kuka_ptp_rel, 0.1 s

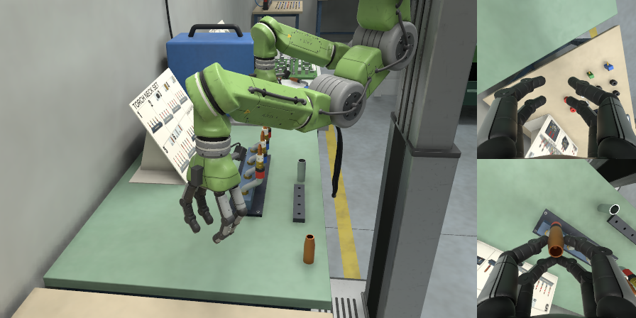R joints -11 -49 62 99 127 139 13, 328 -148 185, 4 2 -100, -57 82 -1, 20, tips 19 -18 146, 18 18 146, -18 6 145, -18 -5 145. L joints 44 -18 62 67 127 137 54, 370 485 201, 4 7 -100, -86 50 0, 34, tips 18 25 147, 18 -25 146, -18 -25 146, -18 25 146. Torso joints 841. Base. Camera 230 1089 652, 13 -88 -45, -99 -13 -3

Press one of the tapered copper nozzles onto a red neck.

R: PTP_REL {A1 0.02, A2 0.20, A3 -0.45, A4 0.04, A5 0.30, A6 -0.41, A7 0.27}
R: GRIP(5.2)
